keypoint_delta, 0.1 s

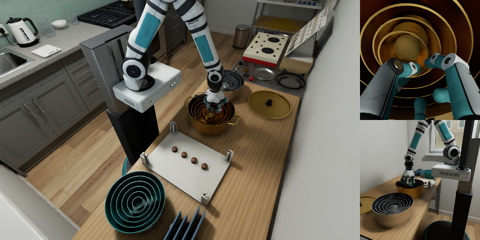R 173 743 767, 7 100 7, 72 -10 69, 28, tips 0 -12 145, 23 -6 147, 16 22 108, -16 22 108, -24 -7 147. Base. Camera 835, -2 74 67, 100 3 0

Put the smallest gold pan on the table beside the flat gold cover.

R502482501510498511489501491t500514491i497490500m500500500r499500500l503490500 B500500500
